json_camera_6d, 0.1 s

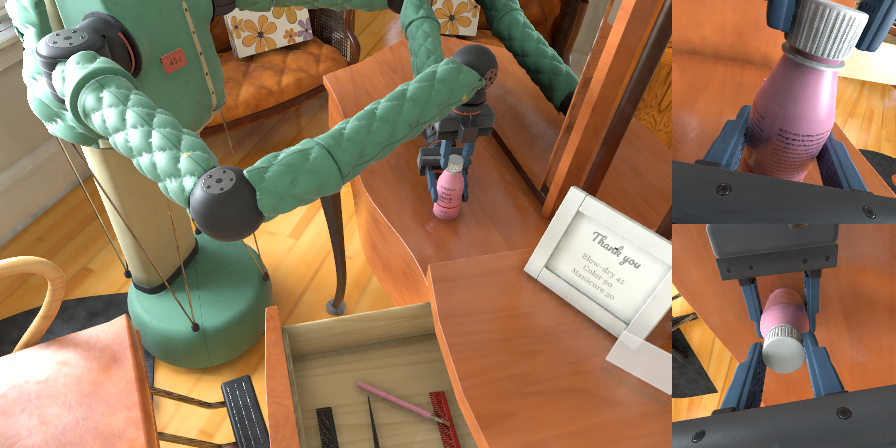R 247 -132 1113, 0 71 71, 99 -11 10, 34. L 249 -62 1169, 3 84 -54, -100 2 -3, 55. Camera 841, 1 -71 -71
{"right": {"position": [0.247, -0.132, 1.113], "rotation": [-0.150, -0.699, 0.699, 0.989, -0.108, 0.104], "gripper": 0.034}, "left": {"position": [0.249, -0.062, 1.169], "rotation": [0.014, -0.541, -0.841, -0.999, 0.018, -0.028], "gripper": 0.055}}

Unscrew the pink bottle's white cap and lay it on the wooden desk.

{"right": {"position": [0.246, -0.132, 1.112], "rotation": [-0.573, -0.583, 0.576, 0.820, -0.403, 0.408], "gripper": 0.024}, "left": {"position": [0.248, -0.063, 1.169], "rotation": [0.015, -0.544, -0.839, -0.999, 0.017, -0.029], "gripper": 0.045}}
